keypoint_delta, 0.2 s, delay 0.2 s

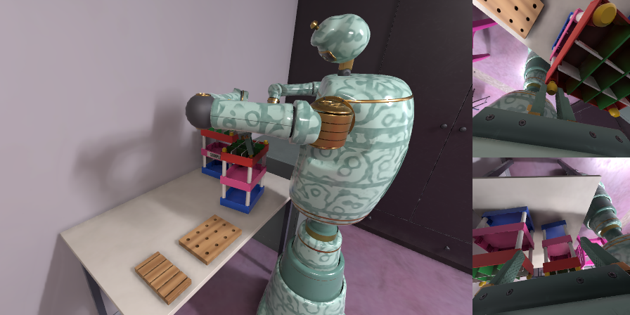R 189 375 1247, -22 87 -45, 90 0 -44, 110. L 77 366 863, 29 95 -5, 18 0 98, 19. Base. Camera 679, 2 42 91, 100 -4 0

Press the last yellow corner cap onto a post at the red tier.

R500500500 L501510501495500481502500518 B500500500
